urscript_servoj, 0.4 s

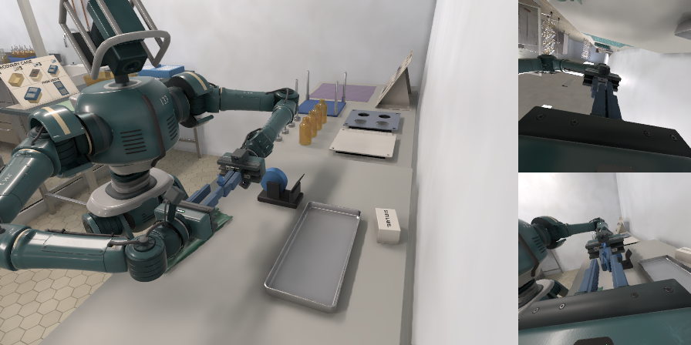R joints 81 50 -90 88 0 67 -99, 455 -87 1067, -25 97 3, 97 25 0, 22. L joints 82 45 -93 117 -47 3 128, 444 -44 1045, 26 -96 -12, 97 26 0, 2. Torso joints 357. Base. Camera 933 -485 1440, -57 67 -48, 77 63 -5
servoj([1.4141, 0.8799, -1.5707, 1.5348, -0.0050, 1.1717, -1.7211]) # right
rq_move(205) # right
servoj([1.4322, 0.7846, -1.6181, 2.0393, -0.8226, 0.0565, 2.2393]) # left
rq_move(251) # left
set_torso([0.357])
set_base([0.000, 0.000, 0.0000])

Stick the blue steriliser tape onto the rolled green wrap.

servoj([1.4360, 0.8496, -1.6023, 1.5678, 0.0401, 1.1203, -1.7487]) # right
servoj([1.4545, 0.7854, -1.6267, 2.0424, -0.8157, 0.0547, 2.2500]) # left
rq_move(246) # left
set_torso([0.351])
